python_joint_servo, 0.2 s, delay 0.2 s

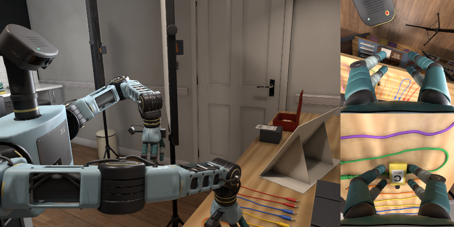R joints 90 8 -110 52 103 -69 -100, 600 -54 842, 7 8 -99, -78 62 0, 47, tips 19 -31 130, 19 32 131, -19 32 131, -19 -32 131. L joints 118 54 -107 124 -74 87 141, 384 176 991, 0 1 -100, 27 96 1, 44, tips 19 30 131, 19 -30 131, -19 -30 131, -19 30 131. Torso joints 658. Base. Camera 445 -698 1392, 0 97 -25, 100 -1 -4
right.servo_j([1.573, 0.145, -1.915, 0.909, 1.803, -1.196, -1.738])
right.gripper.move(0.047)
right.move_thumb(0.019, -0.031, 0.130)
right.move_index(0.019, 0.032, 0.131)
right.move_middle(-0.019, 0.032, 0.131)
right.move_ring(-0.019, -0.032, 0.131)
left.servo_j([2.058, 0.945, -1.864, 2.162, -1.284, 1.513, 2.468])
left.gripper.move(0.044)
left.move_thumb(0.019, 0.030, 0.131)
left.move_index(0.019, -0.030, 0.131)
left.move_middle(-0.019, -0.030, 0.131)
left.move_ring(-0.019, 0.030, 0.131)
torso.move(0.658)
base.move(0.000, 0.000, 0.000)

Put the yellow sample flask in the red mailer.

right.gripper.move(0.034)
right.move_thumb(0.019, -0.026, 0.131)
right.move_index(0.019, 0.025, 0.131)
right.move_middle(-0.019, 0.024, 0.131)
right.move_ring(-0.019, -0.024, 0.131)
left.move_index(0.019, -0.031, 0.131)
